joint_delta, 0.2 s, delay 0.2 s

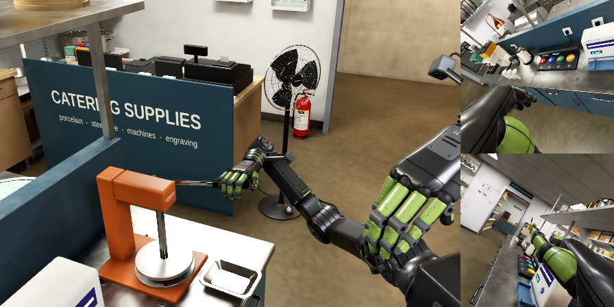R joints -8 65 71 68 123 -108 -47, 275 -575 304, 44 54 -72, 59 43 69, 0, tips 63 96 79, 23 81 105, 5 85 111, -14 78 106, -32 69 91. L joints 162 2 -87 49 116 -115 54, 292 -6 643, 0 0 -100, -100 0 0, 96, tips 15 12 123, 21 -106 124, 4 -106 125, -13 -107 122, -28 -104 102. Torso joints 420. Camera 653 301 970, -33 -82 -47, -93 37 0

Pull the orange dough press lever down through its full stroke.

R462491509513497520489500t493504500i500498499m500500500r500500500l501495500 L499497500497500500499500
